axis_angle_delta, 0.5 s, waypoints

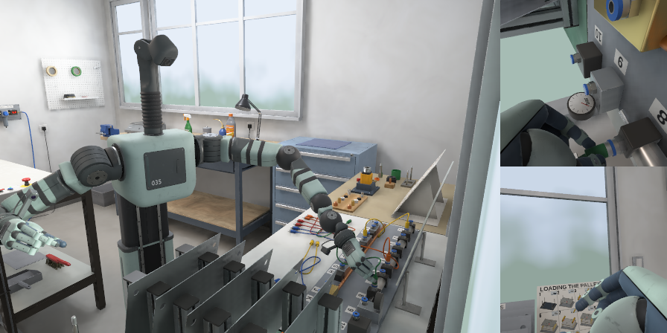R 446 -389 320, 57 72 -41, 81 -38 46, 17, tips 13 19 105, 13 60 105, 5 37 62, -8 34 55. L 709 330 82, 66 40 -63, -58 81 -9, 1, tips 13 -30 104, 13 -49 105, 6 -38 53, -9 -37 47. Base. Camera 1168 -483 632, -75 61 -25, 63 78 -1

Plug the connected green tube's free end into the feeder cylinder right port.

right position: 0.1 0.1 0.0; rotation: -0.46 0.89 0.00 0.1; gripper: 1.7; thumb: 0.0 0.0 0.0; index: 0.0 0.0 0.0; middle: 0.0 -0.1 0.0; ring: 0.0 0.0 -0.1
left position: -0.1 0.2 -0.9; rotation: 0.14 0.99 0.01 0.8; gripper: 0.0; thumb: 0.8 -2.6 -1.2; index: 0.6 2.6 -1.4; middle: 0.0 0.0 0.0; ring: 0.0 0.0 0.0
base: 0.0 0.0 0.0
